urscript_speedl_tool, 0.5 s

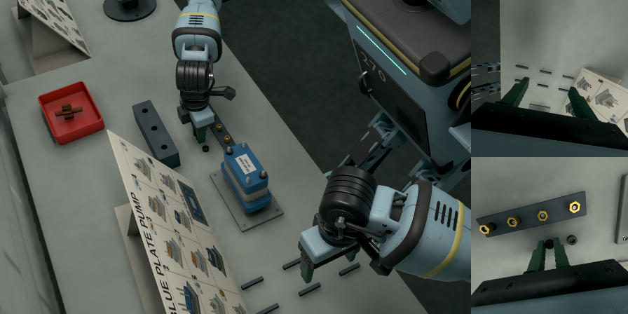R -105 978 831, 0 100 0, 44 0 -90, 17. L 152 794 378, 0 100 0, -89 0 -45, 78. Base. Camera 992, -1 79 61, 100 1 0

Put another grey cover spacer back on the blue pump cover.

speedl(in_tool([0.001, 0.001, -0.054, 0.00, 0.00, 0.01]), a=5) # right
rq_move(255) # right
speedl(in_tool([0.000, 0.000, 0.000, 0.00, 0.00, 0.00]), a=5) # left
rq_move(74) # left
set_base([0.000, 0.000, 0.000])
